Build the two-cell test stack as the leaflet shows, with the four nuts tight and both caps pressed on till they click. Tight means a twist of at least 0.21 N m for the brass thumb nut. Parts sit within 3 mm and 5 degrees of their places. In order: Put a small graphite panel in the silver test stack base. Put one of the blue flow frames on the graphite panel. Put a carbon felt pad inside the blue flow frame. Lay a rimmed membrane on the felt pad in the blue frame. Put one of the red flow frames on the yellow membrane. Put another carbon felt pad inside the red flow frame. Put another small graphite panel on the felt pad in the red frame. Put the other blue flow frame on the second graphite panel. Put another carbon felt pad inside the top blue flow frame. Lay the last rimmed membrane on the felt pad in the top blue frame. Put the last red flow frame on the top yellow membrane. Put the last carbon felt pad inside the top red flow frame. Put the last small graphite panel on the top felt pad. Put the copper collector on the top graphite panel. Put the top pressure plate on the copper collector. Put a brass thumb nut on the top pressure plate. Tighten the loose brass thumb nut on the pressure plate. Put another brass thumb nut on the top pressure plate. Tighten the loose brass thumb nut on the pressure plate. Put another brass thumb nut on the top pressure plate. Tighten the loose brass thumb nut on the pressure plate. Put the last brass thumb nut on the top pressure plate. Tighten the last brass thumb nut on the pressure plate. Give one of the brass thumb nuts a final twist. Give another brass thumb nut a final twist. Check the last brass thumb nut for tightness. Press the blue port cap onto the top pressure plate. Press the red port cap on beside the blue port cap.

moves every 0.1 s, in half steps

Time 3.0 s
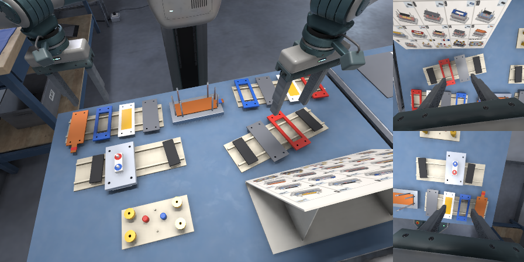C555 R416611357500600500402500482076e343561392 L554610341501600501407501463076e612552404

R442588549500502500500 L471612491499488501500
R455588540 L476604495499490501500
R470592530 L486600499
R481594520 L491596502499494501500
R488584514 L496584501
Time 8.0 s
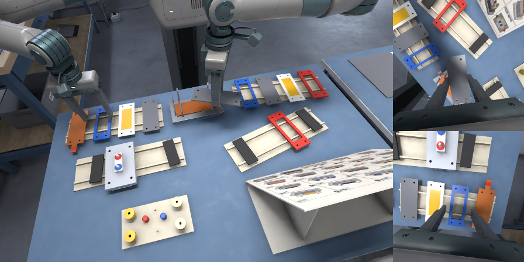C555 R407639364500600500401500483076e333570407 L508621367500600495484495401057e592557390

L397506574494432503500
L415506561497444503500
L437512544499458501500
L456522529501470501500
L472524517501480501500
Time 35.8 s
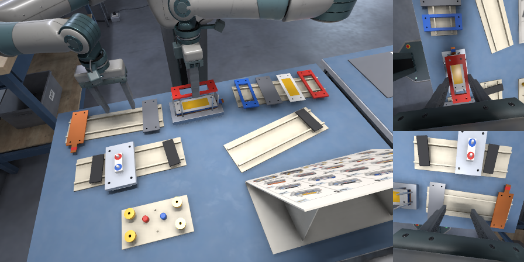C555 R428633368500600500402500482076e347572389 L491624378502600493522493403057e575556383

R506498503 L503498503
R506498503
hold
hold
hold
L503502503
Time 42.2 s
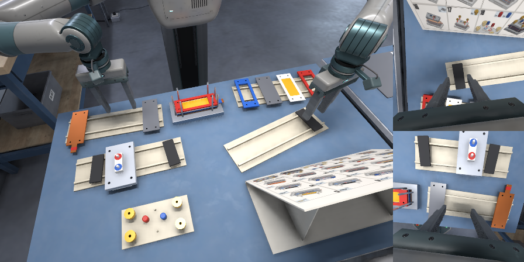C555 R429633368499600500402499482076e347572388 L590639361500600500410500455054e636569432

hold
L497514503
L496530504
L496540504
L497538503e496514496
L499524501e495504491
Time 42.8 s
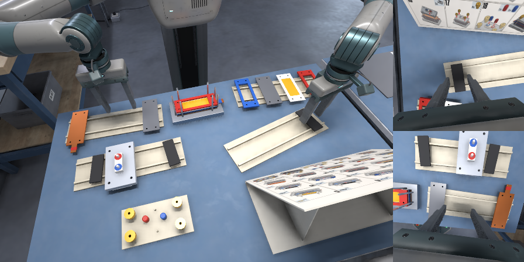C555 R429633368499600500402499482076e347572388 L589645361500600500410500455054e636572432

L499512501e495500491
Le496500493
hold
L500498503
hold
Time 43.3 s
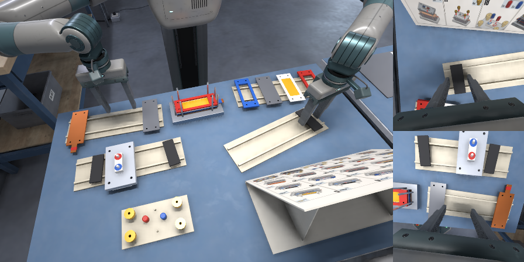C555 R429633368499600500402499482076e347573388 L589647361500600500410500456054e636572432

L500498503500500500475
hold
hold
hold
L499484501
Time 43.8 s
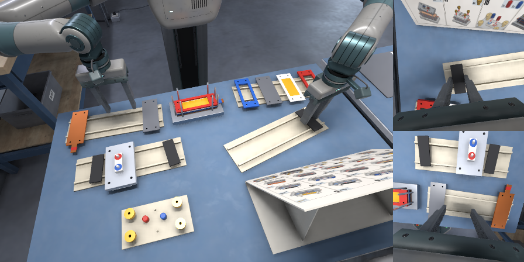C555 R429633368499600500402499482076e347573388 L589647361500600500410500456035e636572432

L496458501500500500493
L489426502500496500504
L477400507500492500500
L454390512500484500500
L430396518500474500500
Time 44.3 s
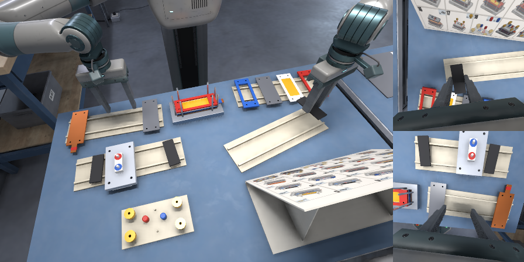C555 R429633368499600500402499482076e347573388 L584629362500600500413500450035e635565431

L407418522501464501500
L390444527500458503500
L377466528501454504500
L367480526500450506500e455486438
L364486523500450506500e447486432
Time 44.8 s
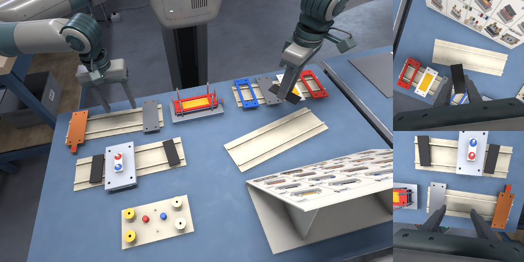C555 R429632368499600500402499482076e347573388 L559619366499600499434499425035e628560421

L367488520497450506500e440486430
L374488519497450506500e436490432
L377486519497448506500e437486436
L379488521497448506500
L377490522496448504500
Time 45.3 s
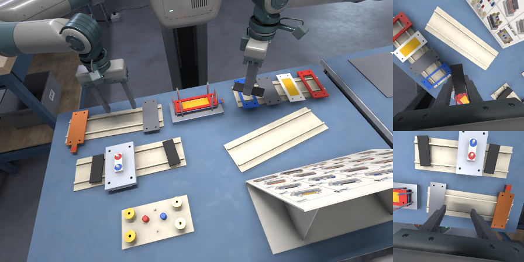C555 R429633368499600500402499482076e347572388 L532617370497600496467495406035e614556406

L374490525496450504500
L373490526496450504500
L371492527496450504500
L373494529496450504500
L383506525494454503500
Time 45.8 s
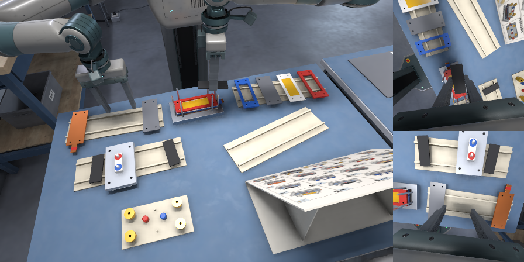C555 R428633368499600500402499482076e347572388 L504616375498600492504492400035e593553391

L403520521494460503500
L430534515494470503500
L456542510494480503500
L474546507494490503500
L487548506494496503500e489528494
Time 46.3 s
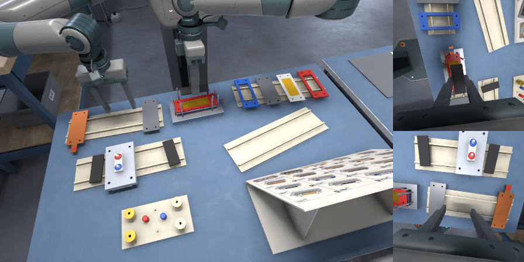C555 R428633368499600500402500482076e347572388 L491624378498599487522488403035e577556384

L496550504
L499552501
L500552500499500501500
L503550500
L503538500
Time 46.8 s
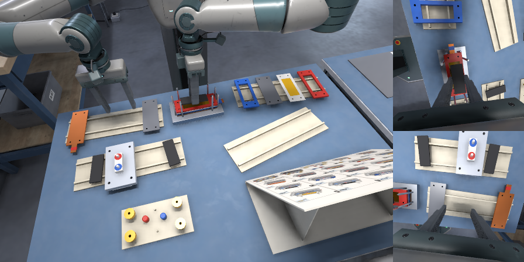C555 R428633368500600500402500482076e347572388 L491635377498599486522487403035e577563384

L501522501
hold
hold
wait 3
L504498502
hold
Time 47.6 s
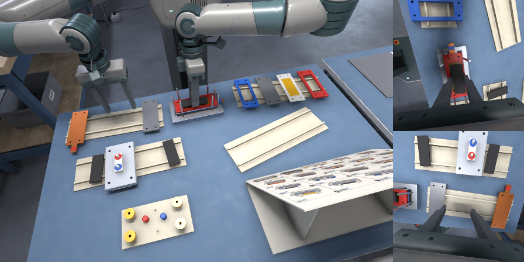C555 R428633368500600500402500482076e347572388 L491637377498599486522487403035e577565384

hold
L503498503
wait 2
L501498504
L501500507
L501502507
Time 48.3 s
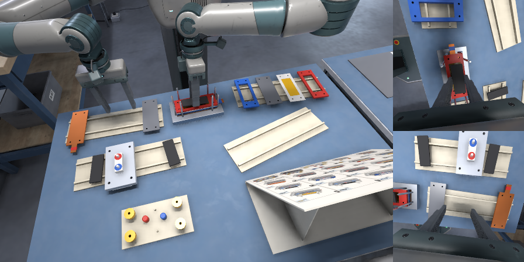C555 R428633368500600500402500482076e347572388 L491638378498599486522487403035e577565384

L504504507
L505504509
L505504512
L504504510507500499500
L501504507514500498500
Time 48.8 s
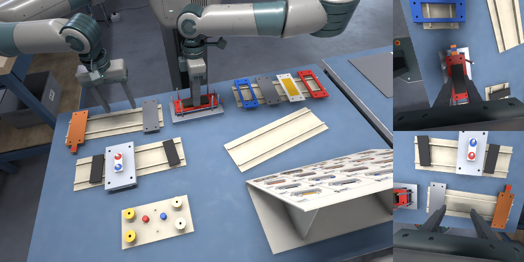C555 R428633368500600500402500482076e347572388 L492639379498599487522488403035e577566384

L501506504521500497500
L501506504524498497500
L501506504517498498500
L500504503
L500502503503500500500
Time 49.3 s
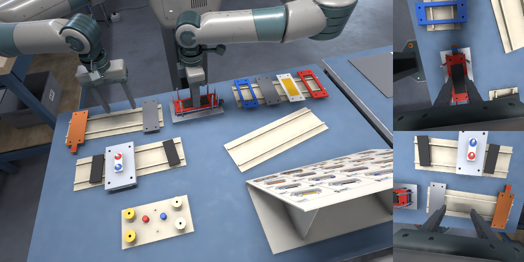C555 R428633368500600500402500482076e347572388 L492640379500600500522500403035e576567383

hold
hold
hold
L500500503500500500514
L501500504500500500511
hold
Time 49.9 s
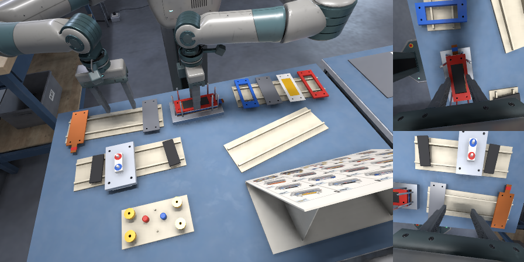C555 R428633368500600500402500482076e347572388 L491640379500600500522500403046e576567383

hold
L501488501
L501464501
R515500505 L501432501
R539504510 L507404505500498500500
